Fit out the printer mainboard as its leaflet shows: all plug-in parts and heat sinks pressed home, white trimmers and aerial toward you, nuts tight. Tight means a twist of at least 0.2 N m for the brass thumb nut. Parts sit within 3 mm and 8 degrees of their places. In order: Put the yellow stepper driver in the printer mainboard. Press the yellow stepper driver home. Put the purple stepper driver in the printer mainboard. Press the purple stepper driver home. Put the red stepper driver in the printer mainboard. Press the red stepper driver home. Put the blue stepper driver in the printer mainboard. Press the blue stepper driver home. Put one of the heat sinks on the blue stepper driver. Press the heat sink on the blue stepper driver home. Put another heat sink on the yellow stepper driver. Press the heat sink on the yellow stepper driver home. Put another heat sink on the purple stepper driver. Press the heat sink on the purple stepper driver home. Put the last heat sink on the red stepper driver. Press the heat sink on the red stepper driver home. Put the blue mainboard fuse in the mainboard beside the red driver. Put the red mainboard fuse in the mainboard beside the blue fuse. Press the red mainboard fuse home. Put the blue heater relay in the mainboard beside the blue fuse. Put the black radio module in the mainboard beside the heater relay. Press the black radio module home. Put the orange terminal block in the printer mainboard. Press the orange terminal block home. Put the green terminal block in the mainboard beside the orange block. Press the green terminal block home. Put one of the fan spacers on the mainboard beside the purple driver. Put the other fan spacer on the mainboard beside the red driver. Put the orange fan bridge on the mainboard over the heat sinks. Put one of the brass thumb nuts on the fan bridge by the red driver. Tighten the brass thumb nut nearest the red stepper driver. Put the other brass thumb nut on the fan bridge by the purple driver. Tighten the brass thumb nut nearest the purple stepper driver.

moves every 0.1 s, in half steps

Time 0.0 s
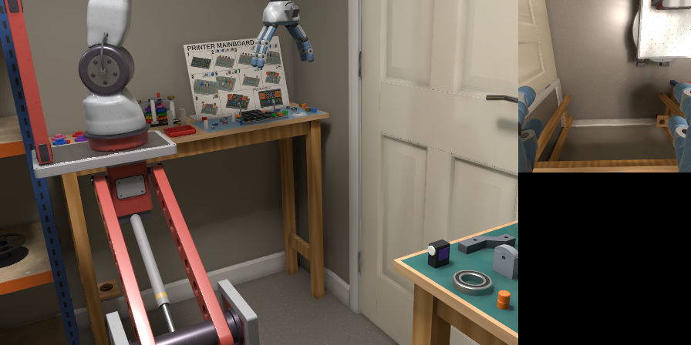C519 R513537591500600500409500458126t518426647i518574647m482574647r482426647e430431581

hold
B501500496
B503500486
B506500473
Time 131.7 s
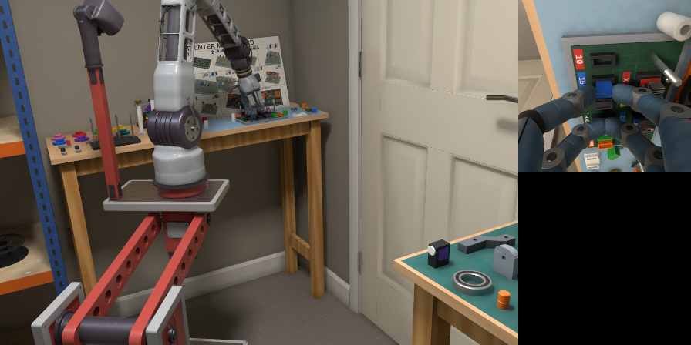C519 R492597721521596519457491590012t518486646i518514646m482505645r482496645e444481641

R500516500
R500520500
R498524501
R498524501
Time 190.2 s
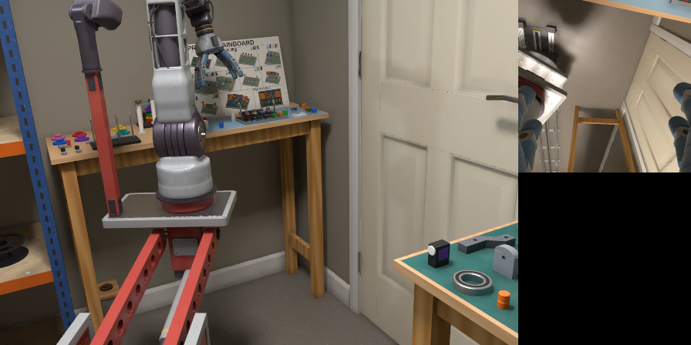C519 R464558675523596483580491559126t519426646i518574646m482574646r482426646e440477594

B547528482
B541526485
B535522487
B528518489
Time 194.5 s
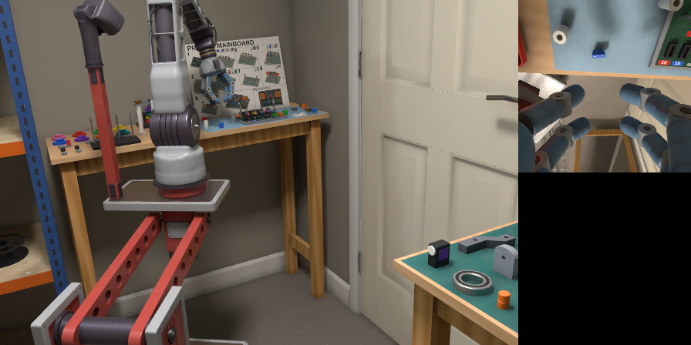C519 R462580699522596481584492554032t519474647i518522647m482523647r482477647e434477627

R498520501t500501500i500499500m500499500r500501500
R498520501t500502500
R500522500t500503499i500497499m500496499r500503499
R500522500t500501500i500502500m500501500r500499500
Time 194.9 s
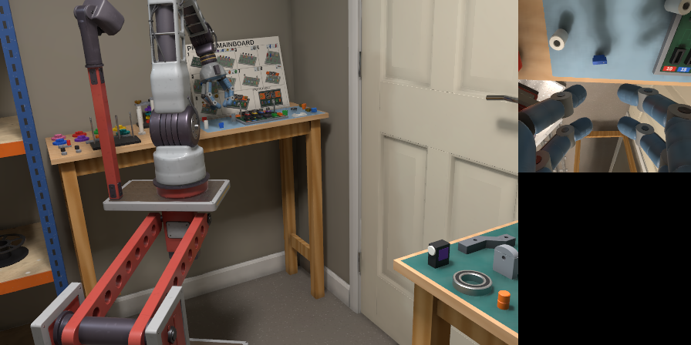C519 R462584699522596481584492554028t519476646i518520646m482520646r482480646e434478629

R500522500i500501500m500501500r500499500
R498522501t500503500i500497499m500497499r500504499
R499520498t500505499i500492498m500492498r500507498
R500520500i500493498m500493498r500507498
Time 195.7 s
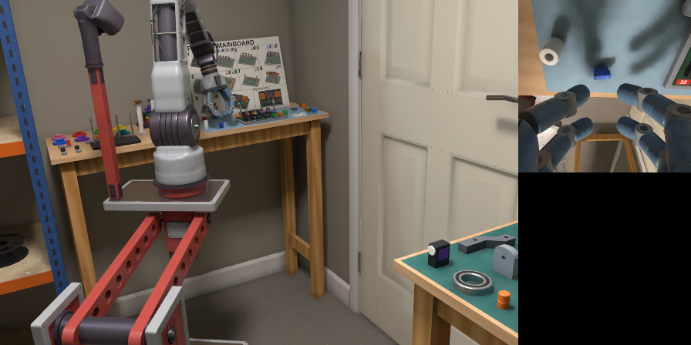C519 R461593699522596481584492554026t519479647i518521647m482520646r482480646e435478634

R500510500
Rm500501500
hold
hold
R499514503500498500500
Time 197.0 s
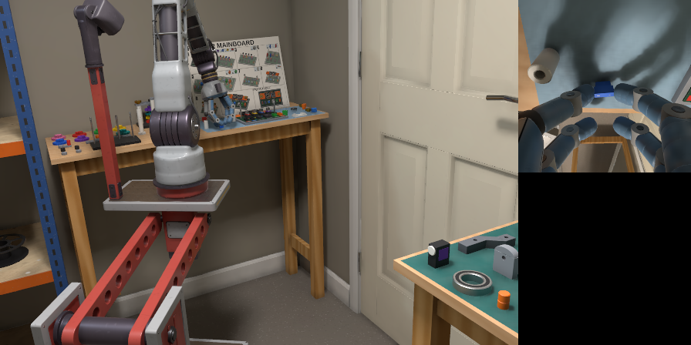C519 R461600699522596482583492555016t519484647i518516648m482515647r482485647e436479639

Rm500495500r500505500
R500498500t500500499m500495500r500505500
R500486500i500499499m500495500r500505500
R501472502500498500500m500495500r500505500
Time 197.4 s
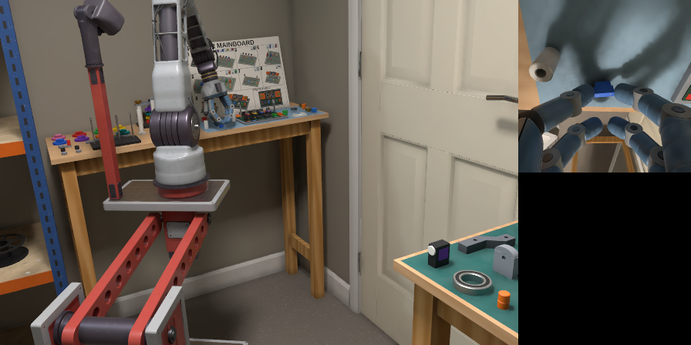C519 R461599699522596482583492555018t519483647i518517647m482509647r482491647e436479638

R509466506501486502500m500495500r500505500
R516468511501476506500t500504499i500494498m500496498r500504498
R523474514502468508500t500507497i500488496m500492495r500508495
R527484516502464508500t500510496i500485494m500488493r500512493
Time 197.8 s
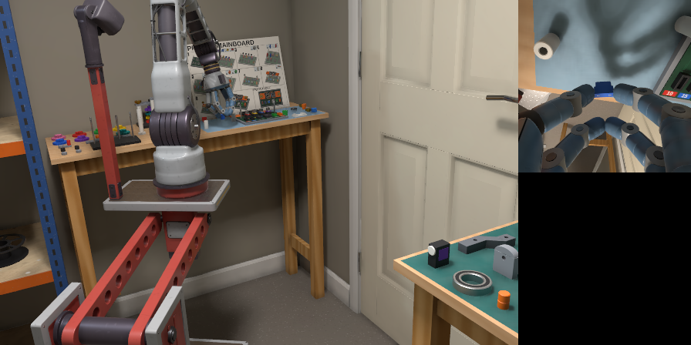C519 R464592701521597486573494568015t519484647i518515647m482506646r482494646e436478633

R528492518501464506500
R528496518500464504500i500486495
R528498518502464503500
R528500518504464502500
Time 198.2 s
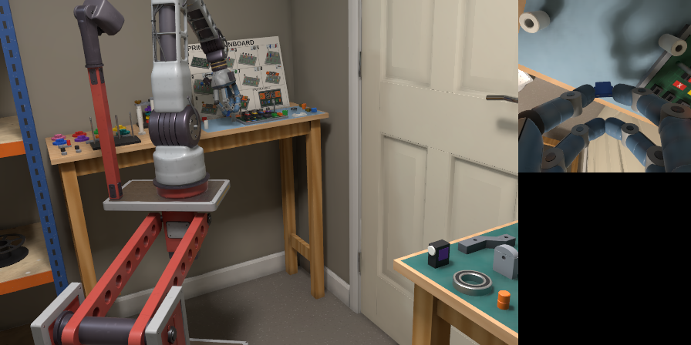C519 R470591706520598493552496585014t519485646i518515646m482506645r482494645e437478633

R528500518504464502500
R526500519504462502500
R529500520503462501500
R528500518503464498500
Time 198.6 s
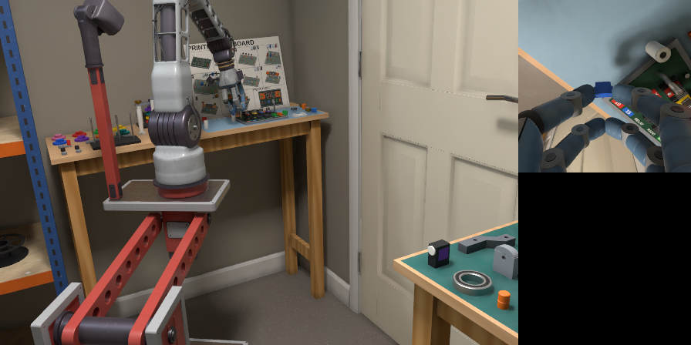C519 R476591710519598501527494596014t519485646i518515646m482506645r482494645e438478634

R528500518503464498500
R528498518503462498500
R528500518502464496500
R526500519503464493500
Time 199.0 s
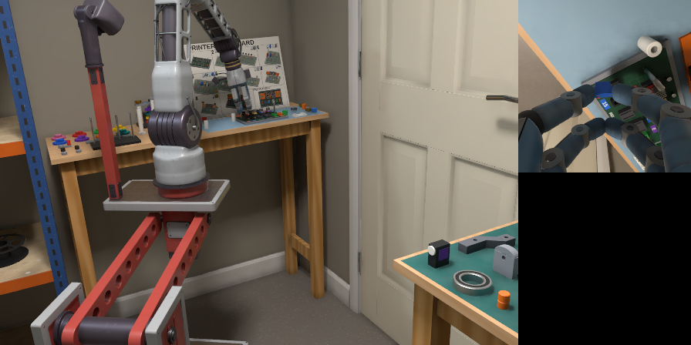C519 R482591714519598508499492600014t519485646i518515646m482506645r482494645e440479635

R528502518503464493500
R528502518503464493500
R526504519502464492500
R525506518502466492500
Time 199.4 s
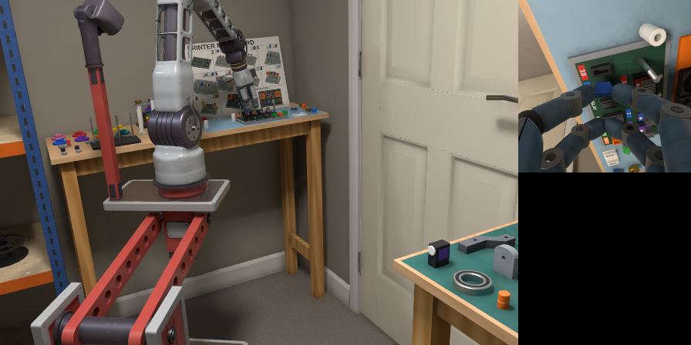C519 R488591719521597515472491595014t519485646i518515646m482506645r482494645e442479637

R520508513502474492500
R515510509501484494500
R508508505501492497500
hold
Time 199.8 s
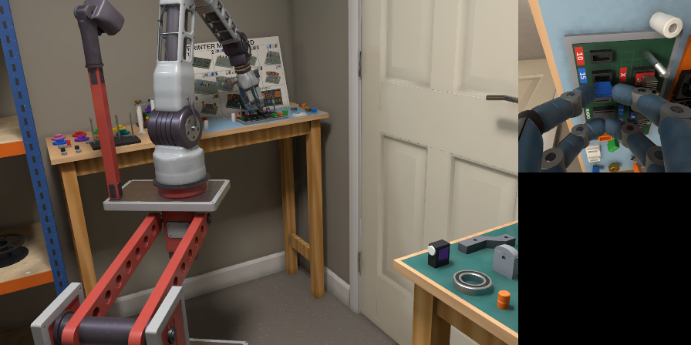C519 R492593721522596519458492590014t519485646i518515646m482506645r482494645e443480639

hold
R500508500t500511496i500484494m500487494r500513494
R498514501498498501500t500514495i500481492m500484492r500516492
R498512501t500514494m500483491
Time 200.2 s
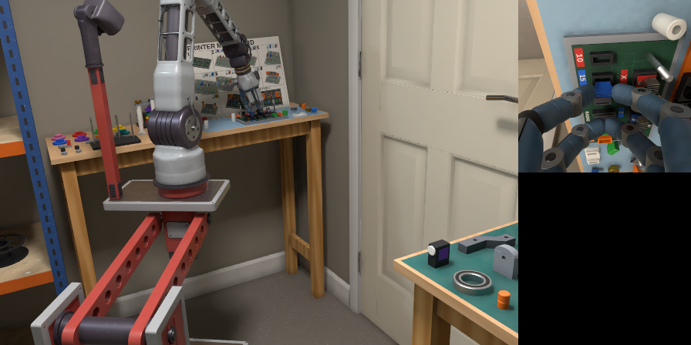C519 R491595721522596519458492590014t519485646i518515646m482506645r482495645e444480640

R500506500
R500506500i500480491r500516491
R500506500
hold
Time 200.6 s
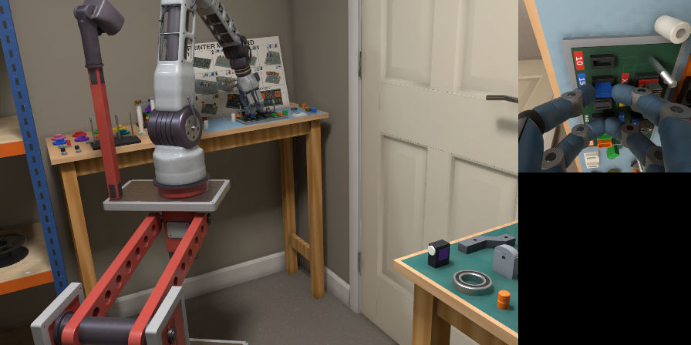C519 R491596721522596519457492590014t519485646i518514646m482505645r482495645e444480640

hold
R501502502
hold
Rt500516493i500477490m500480490r500519490
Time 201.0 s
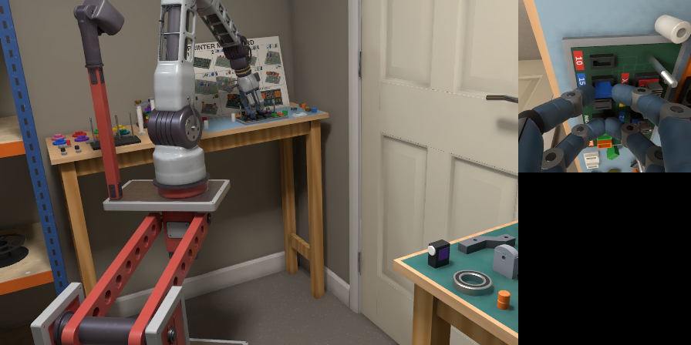C519 R491596721522596519457492590013t519485646i518514646m482505645r482495645e444480641

R500504500t500519491i500474488m500477487r500523487
R501504502i500474487m500477486
R501506502m500477486r500523486
R501506502t500519491
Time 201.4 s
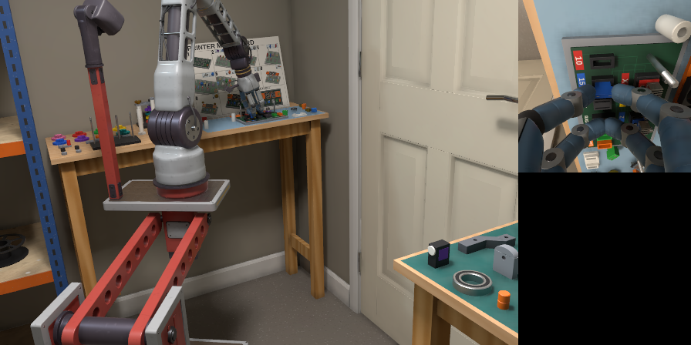C519 R492596721522596519457492590013t519485646i518514646m482505645r482495645e444480641

hold
hold
R500506500t500521490i500472486m500475485r500525485
R500508500i500471485m500474484r500526484
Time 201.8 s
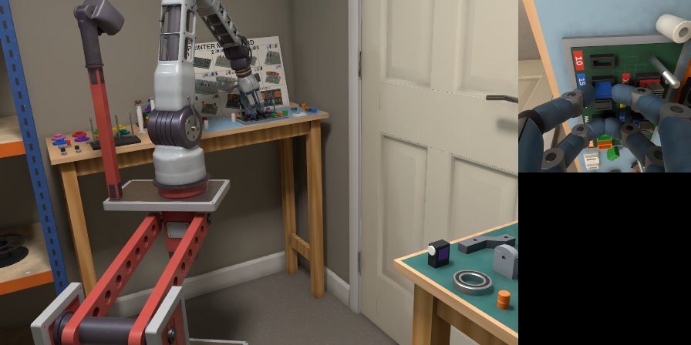C519 R492597721521596519457492590013t519485646i518514646m482505645r482495645e444480641

R501510502
hold
R498508501
hold
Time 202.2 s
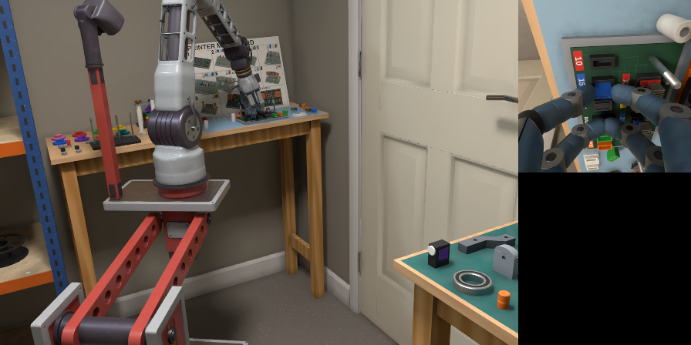C519 R492597721521596519457492590013t519485646i518514646m482505645r482495645e445481641

hold
hold
R500510500t500523488i500469484m500472482r500528482
R500512500
R498512501i500469483
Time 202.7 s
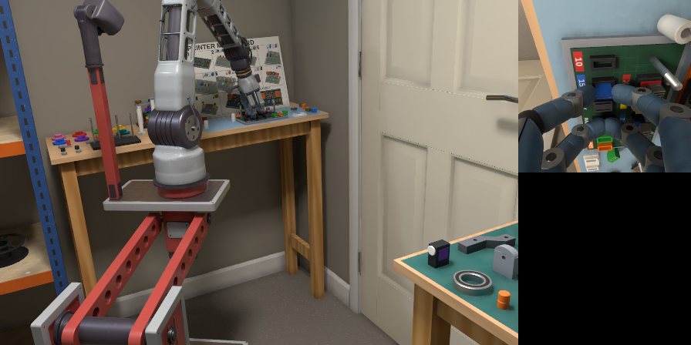C519 R492597721521596519457492590012t518486646i518514646m482505645r482495645e445481641

R498512501
hold
hold
R498514501t500524488i500468483m500470481r500530481
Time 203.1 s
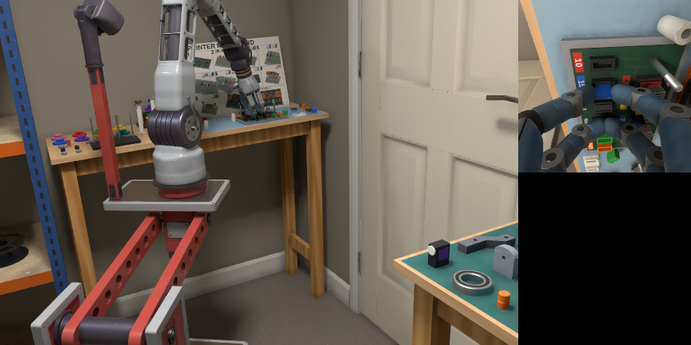C519 R492598721521596519457492590012t518485646i518514645m482505645r482495645e445481642

R498516501t500525487i500467482m500469479r500530479
R498518501r500531479
R500516500
hold
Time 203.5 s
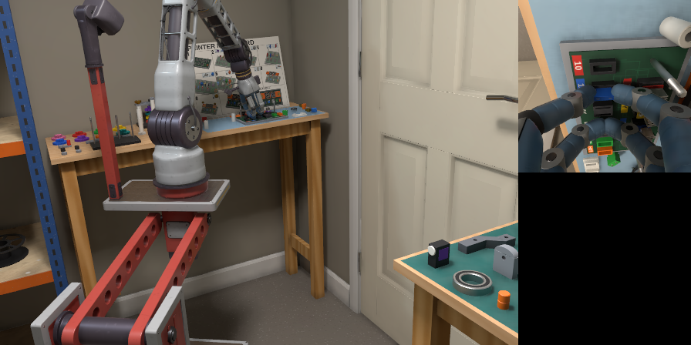C519 R491599721521596519457492590012t518486645i518514646m482505645r482495645e445481642

hold
R501506502t500513495i500482493m500483491r500517491
R501500502t500499500i500499500m500499500r500501500
Ri500500499m500501500r500499500
R500502500i500500499
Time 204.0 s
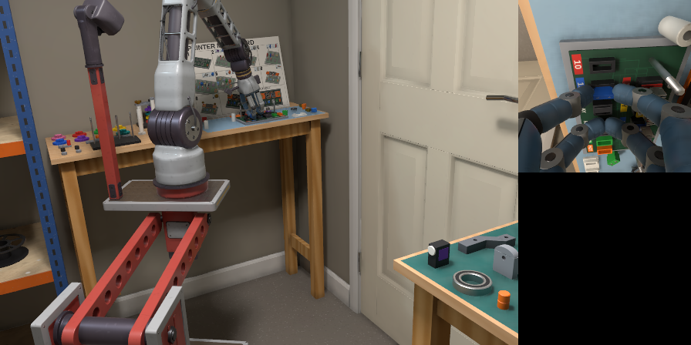C519 R492598721521596519457492590016t518483646i518515646m482507646r482493646e445481642

Rt500500499i500501500m500500499r500500499
Rm500500499r500500499
Rt500496500i500504500m500504500r500496500
Rt500493501i500506500m500509501r500491501
Rm500511501r500489501
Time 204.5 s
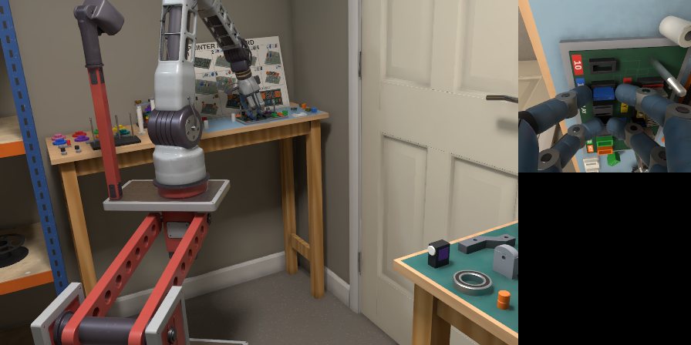C519 R492599721522596519457492590024t518480646i518519646m482511646r482489645e445481642

Rt500498501i500502501m500509501r500491501
Ri500499501r500494501
Rt500502500m500503500
Rt500502500i500499500
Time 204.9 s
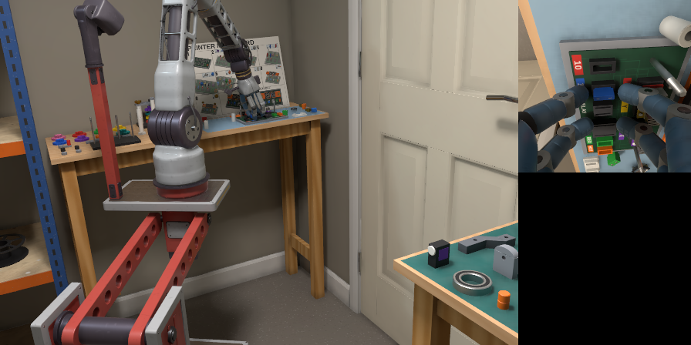C519 R492599721522596519457492590026t518478646i518521647m482520646r482480647e445481642

Rm500501500
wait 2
R497476499
R497458499t500501500i500498500m500499500r500502500
R499468498t500505500i500495500m500496500r500505500
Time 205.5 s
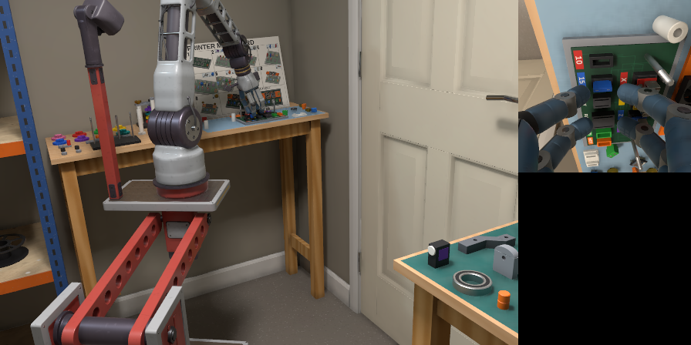C519 R491594721522596519457492590025t518479646i518520647m482520646r482480647e443480639

Ri500495500r500505500
R500502500t500505500i500495500m500496500r500505500
R500504500t500505500i500495500m500496500r500505500
R500504500t500505500i500495500m500496500r500505500
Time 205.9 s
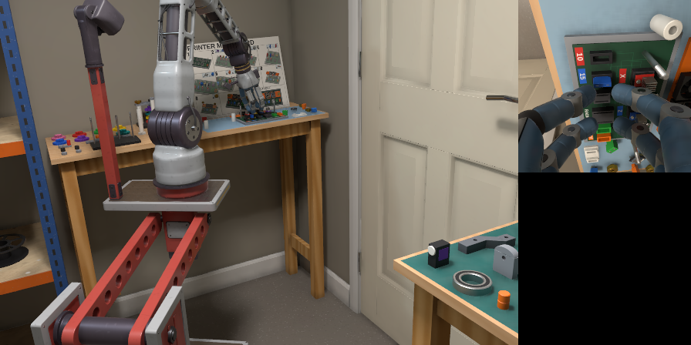C519 R491593721522596519457492590012t518486646i518514647m482515646r482486647e443480639

R500504500t500505500i500494500m500496500r500505500
R500504500t500505500i500494500m500496500r500506500
Rt500505500i500494500m500496500r500506500
R500502500t500505500i500495500m500495500r500505500
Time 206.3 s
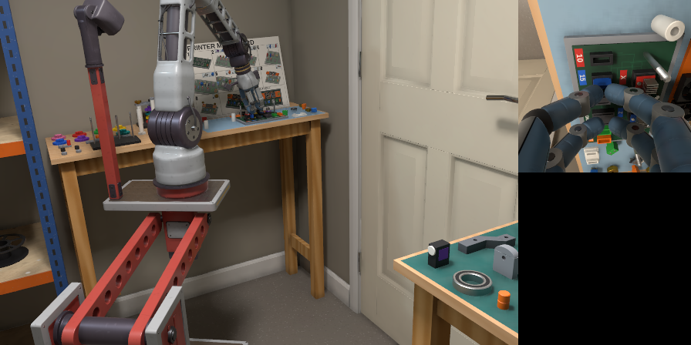C519 R491594721522596519457492590000t518492646i518507647m482511646r482493647e443480639

R500506500m500495500
R501512502i500497499m500495500
R503518501t500506498i500490496m500493497r500509496
R503520501t500517491i500474485m500478487r500525485
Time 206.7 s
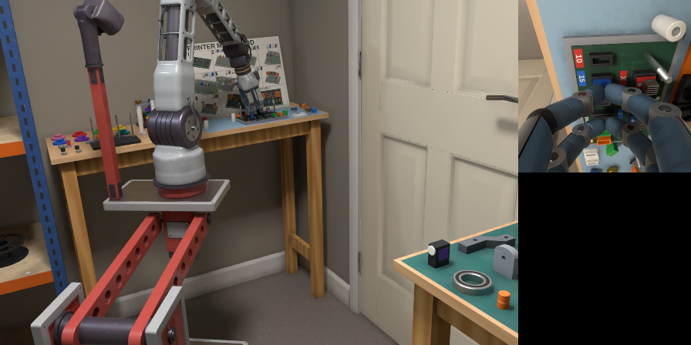C519 R491595721521596519457492590000t518495646i518507647m482507647r482494647e444480640

Rt501525484i500462473m500465475r500537473
R500510500t501528481i500458468m500462471r500540469
R499502498t500526483i500459470m500463473r500538471
R501500497t500518489i500470480m500473482r500528481
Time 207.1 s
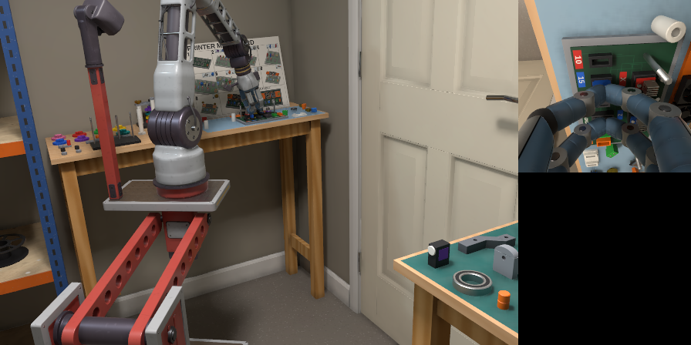C519 R491595721521596519457492590000t518496645i518506646m482506645r482497646e444480640

Rt500501497i500492494m500493495r500506494
Rt500488501i500509500m500509501r500489500
Rt500488502i500511501m500511502r500487501
Rt500490502m500510502
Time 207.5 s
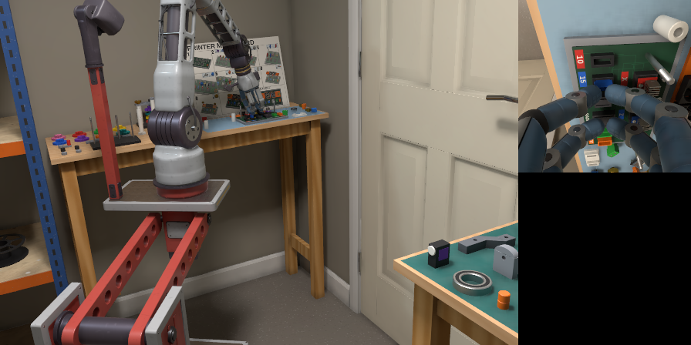C519 R491595721522596519457492590008t518487646i518511646m482512646r482489645e444480640

Ri500506501
Rm500502500
R500498500
R500484500
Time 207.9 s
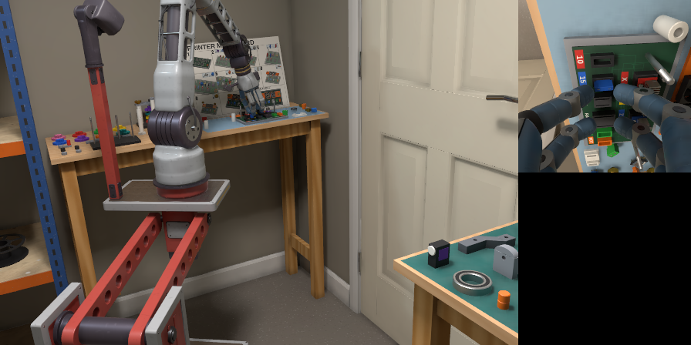C519 R491595721522596519457492590018t518483647i518517647m482517647r482483647e444480640

R500472500
R500478500
hold
hold
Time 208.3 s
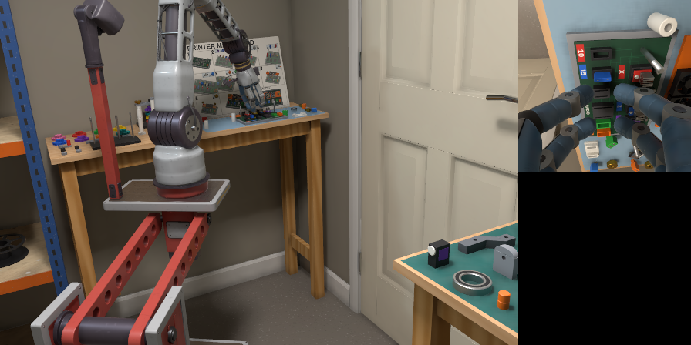C519 R491591721522596519457492590018t518483647i518517647m482517647r482483647e443479638

R498486501t500499500i500502500m500502500r500498500
R494470501498498501500t500496500i500505500m500505500r500495500
R474466504494486501500m500504500
R454472509489476505500
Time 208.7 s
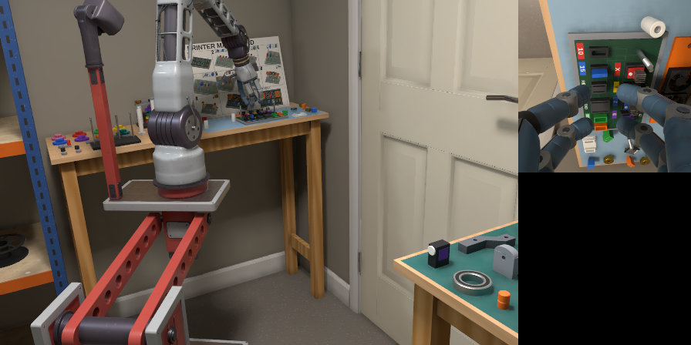C519 R489586721520596518454494588025t518480647i518520647m482520647r482480647e441479636

R441484511484470505500
R438494510484468505500
R435500509484466505500
R436500511485466507500
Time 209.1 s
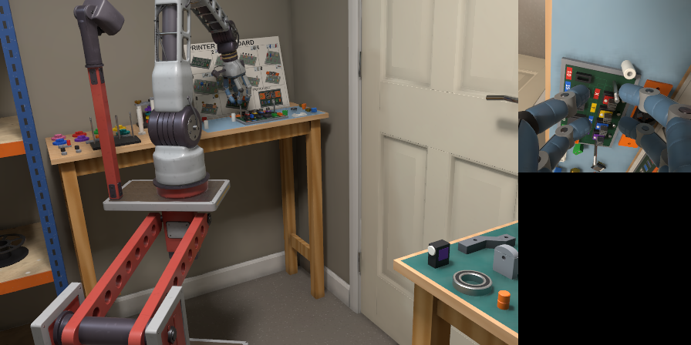C519 R475584723514598510434501575027t518479647i518522647m482521647r482478647e439479637

R436500511484466508500
R436500511484466508500
R436500511486468508500
R438502510486468508500
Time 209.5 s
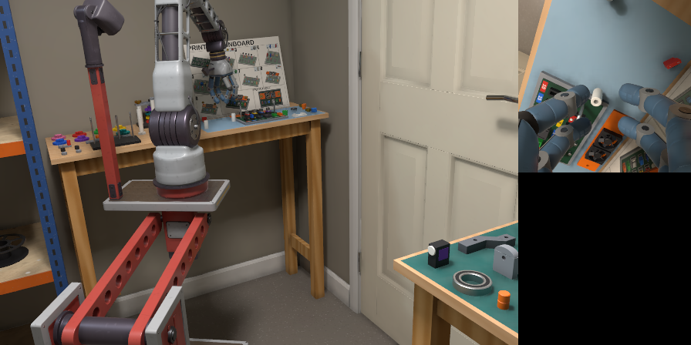C519 R461584725507600502417505556027t518479647i518522647m482521647r482478647e438480641

R438500510486466508500
R436502511486466508500
R439506512487468510500
R444514511487468510500
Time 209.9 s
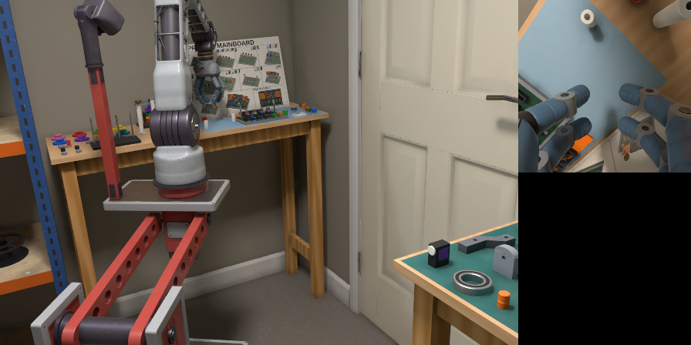C519 R448584727502600493406504533027t518479647i518522647m482521647r482478647e436481647

R453528508487468510500
R466542507489470509500
R482544504493482507500
R494538501
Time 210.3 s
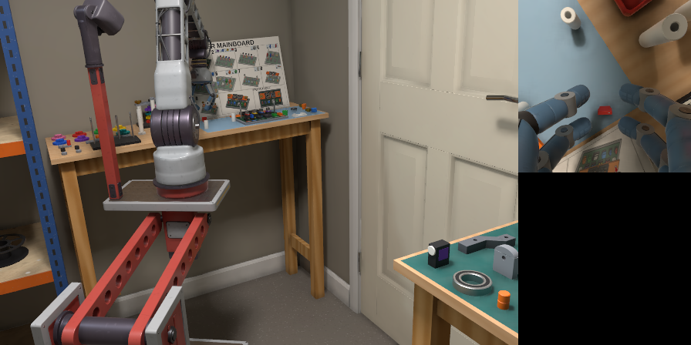C519 R440592728498599485401500513027t518479647i518522647m482521647r482478647e435484655

R500522500
R502508499500500500500
hold
hold
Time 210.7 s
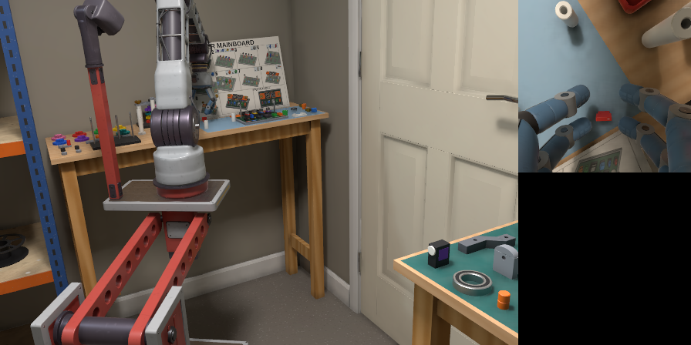C519 R440595728498599484401500513027t518479647i518522647m482521647r482478647e435485657

R502514503
R503528505500498500500
R502528503
R500516500t500502500i500498500m500498500r500502500
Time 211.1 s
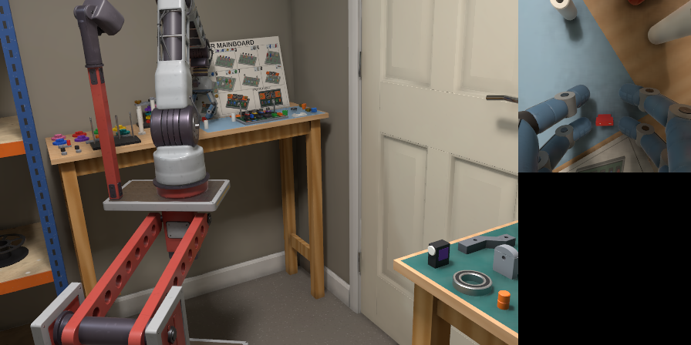C519 R440599729498599484401500512027t518479647i518522647m482521647r482478647e435486659

R500510500t500505500i500494500m500495500r500505500
Rt500505500m500495500
Rt500505500i500494500m500495500r500505500
Rt500505500i500494500m500495500r500505500
